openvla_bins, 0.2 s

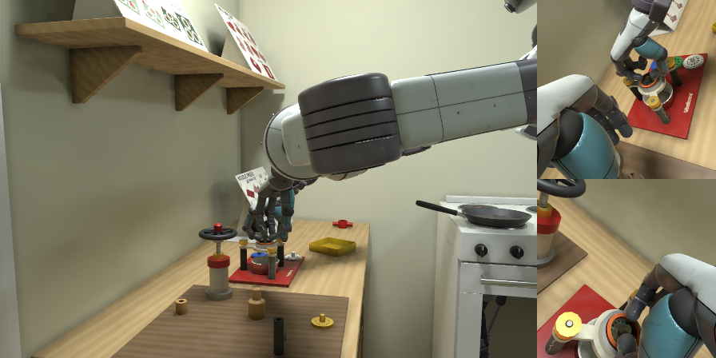R -10 190 1357, 1 99 12, -99 -1 11, 9, tips 24 38 133, 26 79 135, 8 54 93. L 20 134 1137, 1 99 12, 52 10 -85, 49, tips 21 -23 153, 30 -93 155, 6 -93 154. Base. Camera 457, -1 -99 -12

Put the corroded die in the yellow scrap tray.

128 130 129 128 128 128 20 128 128 128 128 128 128 128 128 128 128 128 128 128 128 128 106 128 128 128 128 128 128 128 128 128 128 128 128
